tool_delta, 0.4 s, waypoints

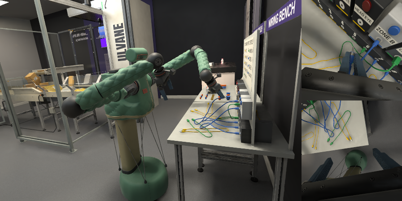R 85 211 1000, 29 93 24, -38 34 -86, 110. L 504 331 1246, 58 81 8, 15 -1 -99, 13. Base. Camera 1374, -2 24 97, 100 10 0

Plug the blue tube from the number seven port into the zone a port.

R500500500 L453631447466504546487
